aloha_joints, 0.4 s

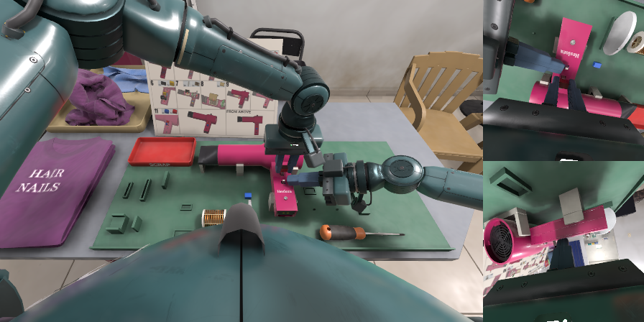R joints 55 72 -87 121 129 -21 -74, 375 -125 93, 24 86 -45, -96 27 0, 0. L joints 108 -10 -119 82 114 -63 81, 402 -104 111, 0 0 -100, 0 100 0, 18. Torso joints 408. Base. Head 0 52. Camera 104 0 509, 62 0 -78, 0 -100 0
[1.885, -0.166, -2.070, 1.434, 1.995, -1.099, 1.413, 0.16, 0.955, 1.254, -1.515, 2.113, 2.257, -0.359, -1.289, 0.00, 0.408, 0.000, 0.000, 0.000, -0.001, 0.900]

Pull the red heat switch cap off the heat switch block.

[1.907, -0.077, -2.081, 1.540, 1.967, -1.077, 1.425, 0.00, 0.986, 1.309, -1.501, 2.139, 2.254, -0.415, -1.258, 0.36, 0.408, 0.000, 0.000, 0.000, -0.001, 0.900]
